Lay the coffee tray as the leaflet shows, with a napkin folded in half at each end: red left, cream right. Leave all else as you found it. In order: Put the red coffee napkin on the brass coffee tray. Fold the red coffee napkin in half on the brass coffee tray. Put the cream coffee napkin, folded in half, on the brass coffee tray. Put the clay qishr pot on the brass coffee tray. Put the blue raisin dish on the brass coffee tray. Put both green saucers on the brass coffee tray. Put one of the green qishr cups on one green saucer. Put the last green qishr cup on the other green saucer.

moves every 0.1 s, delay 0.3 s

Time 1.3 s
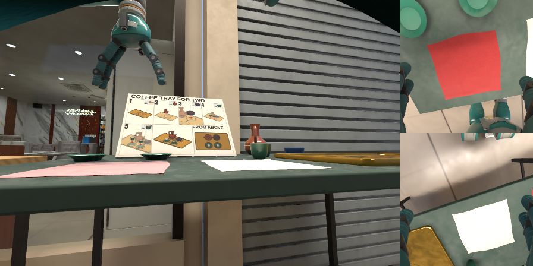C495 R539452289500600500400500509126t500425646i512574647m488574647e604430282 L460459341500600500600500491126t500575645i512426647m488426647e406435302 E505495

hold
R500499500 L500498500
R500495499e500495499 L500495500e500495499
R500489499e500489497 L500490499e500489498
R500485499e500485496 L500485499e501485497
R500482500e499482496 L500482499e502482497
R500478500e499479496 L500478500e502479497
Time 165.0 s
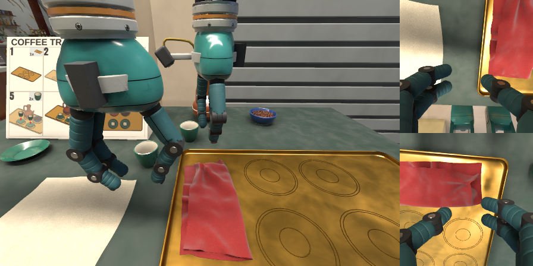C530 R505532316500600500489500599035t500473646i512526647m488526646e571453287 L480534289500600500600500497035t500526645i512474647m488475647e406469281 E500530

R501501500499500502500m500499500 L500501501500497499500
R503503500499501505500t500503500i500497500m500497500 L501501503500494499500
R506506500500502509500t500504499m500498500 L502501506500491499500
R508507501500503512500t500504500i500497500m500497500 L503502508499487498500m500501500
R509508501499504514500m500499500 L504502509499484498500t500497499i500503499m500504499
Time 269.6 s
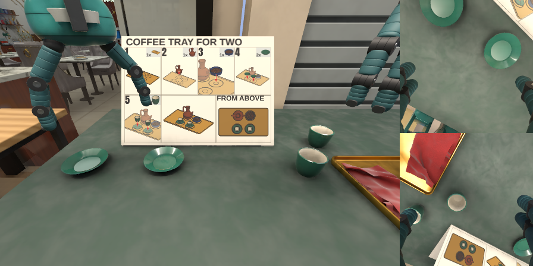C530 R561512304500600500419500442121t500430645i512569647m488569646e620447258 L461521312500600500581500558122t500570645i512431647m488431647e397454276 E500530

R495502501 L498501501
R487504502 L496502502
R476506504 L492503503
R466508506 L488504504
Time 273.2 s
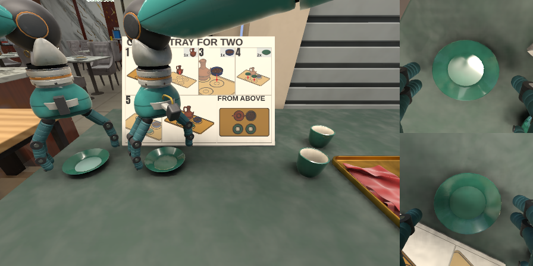C530 R480554327500600500418500443110t500436646i512564647m488563647e540477286 L435553326500600499581501558110t500564646i512437647m488437647e390470271 E500530

R501505500t500505500i500497500m500496500 L500505500t500494500i500504500m500504500
Rt500497499i500501499m500502499 L500502500t500504498i500497499m500496499
Rt500504500i500498500m500498500 Li500497499
Rt500496498i500502499m500503499
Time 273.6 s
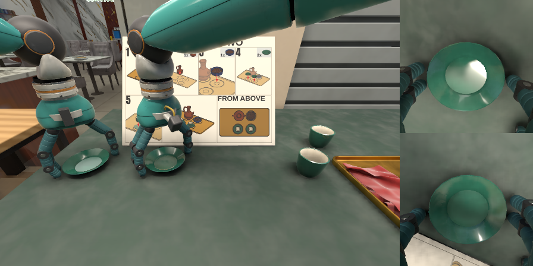C530 R480558327500600500418500443105t500439647i512561648m488561648e539480285 L435558326500600499581500558101t500560647i512441648m488442647e391473272 E500530

Rt500497499 Lt500502500
R500500500t500499499i500499499m500499499 Lt500498500m500499500
Rt500504500i500498500m500497500 Lt500493501i500503501m500503501
Rt500504500i500497500 Lt500495500i500503500m500503500
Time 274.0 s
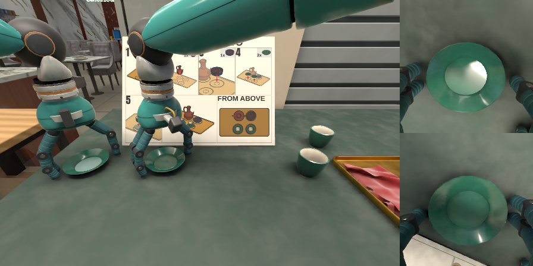C530 R480558327500600500418500443104t500440646i512560647m488560647e539480285 L435558325500600499581500558107t500563645i512439647m488439647e391473272 E500530

Li500504500m500504500
Rt500507501i500494501m500494501 L500500499t500499500i500503500m500503500
Rt500499500i500499500m500499500 Li500501500m500501500
Rt500504501i500495501m500495501 Lt500494501i500505501m500505501
Rt500498499i500500499m500500499 Lt500501500i500501500m500501500
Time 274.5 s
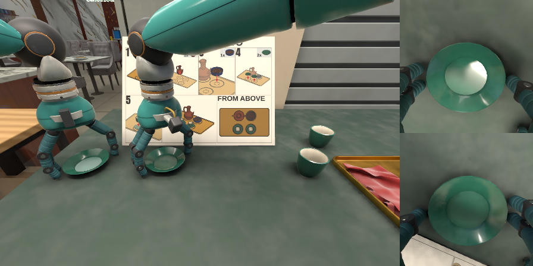C530 R480558327500600500418500443100t500442646i512559647m488558647e539480285 L435558325500600499581500558099t500557646i512442647m488442647e391473272 E500530

Rt500503500i500497500m500497500 Lt500495500i500505500m500506500
Rt500498499i500502499m500502499 Lt500501500i500500499m500500499
Rt500502500i500498500m500499500 Lt500494500i500504500m500504500
Rt500503500i500497500m500497500 Lt500490500i500507500m500506500
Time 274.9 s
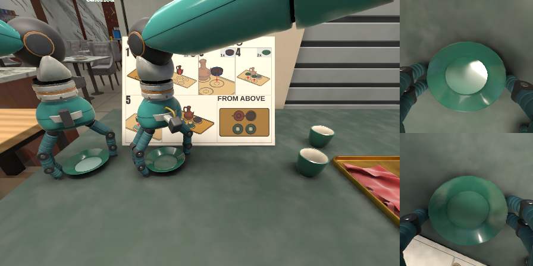C530 R480558327500600500418500443093t500445646i512554647m488554647e539480285 L435558325500600499581500558091t500555646i512446647m488446647e391473272 E500530

Rt500502500i500498500m500498500 L500501500t500485499i500511500m500511500
Rt500505500i500496500m500496500 Lt500503500i500499500m500499500
Rt500499500i500501500m500501500 Lt500505500i500497500m500498500
Rt500502500i500498500m500498500 Lt500502500i500501500m500501500
Ri500498500m500497500 Lt500493500i500507500m500507500
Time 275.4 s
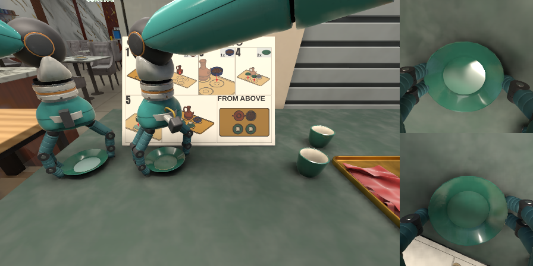C530 R480558327500600500418500443087t500448646i512552647m488552647e539480285 L435559325500600499581500558086t500551646i512449647m488448647e391473272 E500530

Rt500508500i500492500m500492500 Lt500486500i500512500m500512500
Rt500514500i500488500m500488500 Lt500486500i500512500m500512500
Rt500514500 Li500510500m500510500
Rt500516499i500488500m500488500 Lt500487499i500510500m500510500
Rm500488500 Lt500484499i500511500m500512500
Rm500487500
Ri500488500 Li500512500
hold
hold
Lt500486500i500511500m500511500
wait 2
R500499500t500514500i500489500m500488500 L501499500
R500498500 L501497500t500487500i500510500m500510500
R500494500 L500494499
R500491500 L499492499
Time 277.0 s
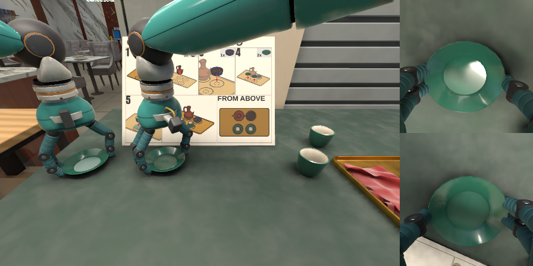C530 R480558327500600500418500443082t500450646i512549647m488549647e539480285 L435559325500600499581500558081t500550646i512452647m488451647e391473272 E500530

R500489498t500513500e503490503 L500489498
R500488496m500489500 L500487496e496489498
R500486495 L499486494
R501486494i500490500 L499487494
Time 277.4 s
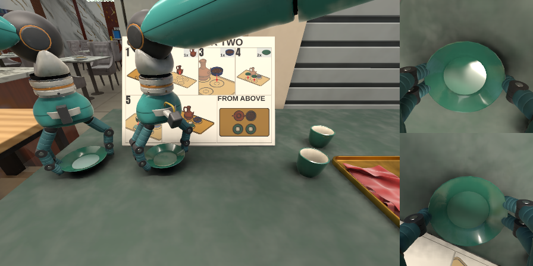C530 R480555327500600500418500443082t500450646i512549647m488549647e540479285 L435556325500600499581500558081t500550646i512452647m488451647e390472271 E500530

R500489495 L500489496
R500493497 L500493498
R500497498 L500497499
R500499499
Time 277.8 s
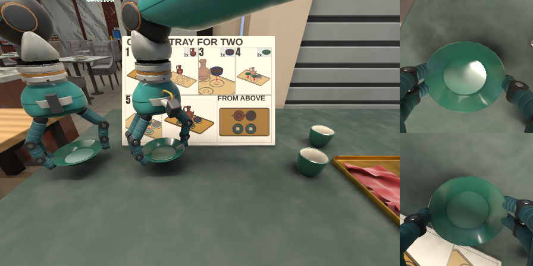C530 R480550324500600500418500443082t500450646i512549647m488549647e543475287 L435550323500600500581500558081t500550646i512452647m488451647e388468270 E500530

hold
hold
R502499497 L502499498
R504498494 L504497496
R509496489 L506495492
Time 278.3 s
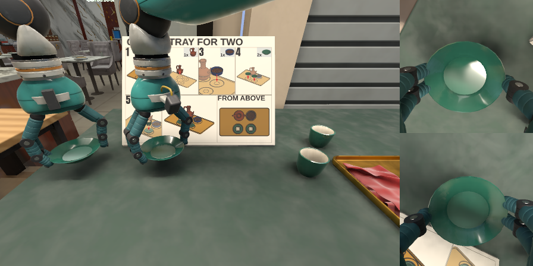C530 R480548324500600500418500443082t500450646i512549647m488549647e544473287 L435549322500600499581500558081t500550646i512452647m488451647e387467270 E500530

R514494483 L509494489
R517492478 L512492486
R519492476e527488502 L513491484
R520492475 L514491484
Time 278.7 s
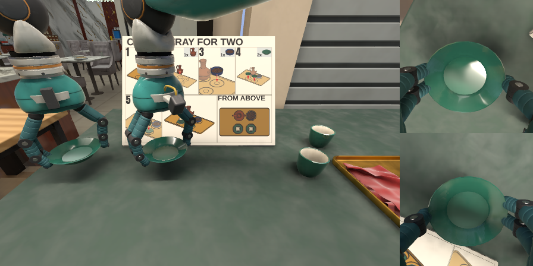C530 R483547320500600500418500443082t500450646i512548647m488549647e548472288 L437547319500600499581500558081t500550646i512452647m488451647e387466269 E500530

R521492475 L516492484
R525495476 L518494482
R529496478 L521495482
R534497480 L524497481
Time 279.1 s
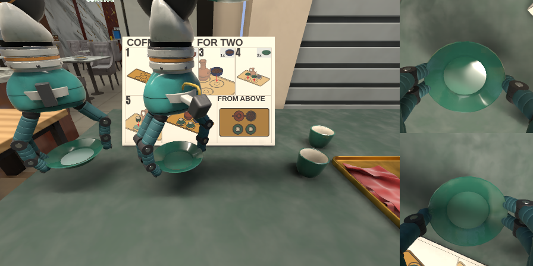C530 R492544309499600501418500443082t500450646i512548647m488549647e560468289 L443544313500600500581500558081t500550646i512452647m488451647e386464268 E500530

R538498481 L526499481
R539499482e537492491 L527500482
R539500482 L528500482
R538499483 L527500482e516500512
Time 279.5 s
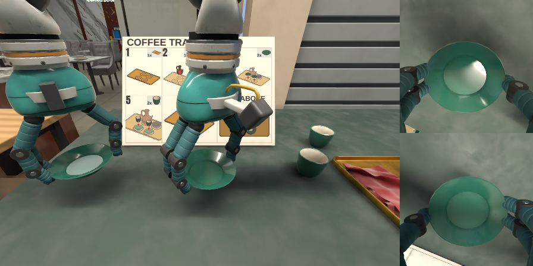C530 R505542300499600501418500443082t500450646i512548647m488549647e575465287 L452542304500600500581500558081t500550646i512452647m488451647e388463270 E500530

R537499484 L526499482
R537499483 L526500481
R538500482 L527501480
R538500483 L527500481
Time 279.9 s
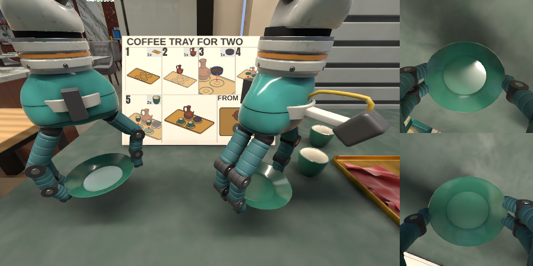C530 R523541292499600500418500443082t500450646i512548647m488549647e592462282 L464542296500600500581500558081t500550646i512452647m488451647e394464275 E500530

R537500483 L527500482
R534501484 L523500484
R529501487 L519500486
R521500491 L514500489
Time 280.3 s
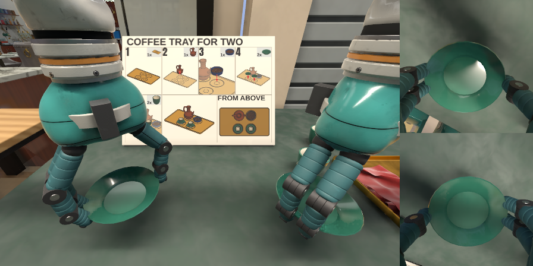C530 R539541284499600500418500443082t500450646i512548647m488549647e608460272 L476542288500600500581500558081t500550646i512452647m488451647e403466280 E500530

R513500494499500499500 L509500493
R506500497 L504500497
hold
hold
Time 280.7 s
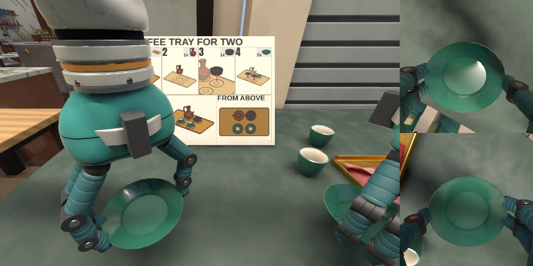C530 R551542279499600500418500443082t500450646i512548647m488549647e619458262 L484542282500600499581500558081t500550646i512452647m488451647e410468284 E500530

hold
B500499500
B500496500
B500492500
B500489500
B500487500
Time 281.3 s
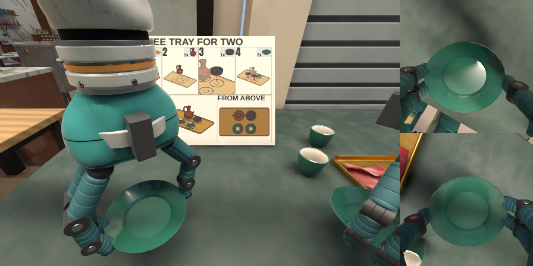C530 R552542278500600499418500443082t500450646i512548647m488549647e620458261 L485542282500600499581500558081t500550646i512452647m488451647e412468284 E500530

B500484500
B499481500
B499478500
B500476500
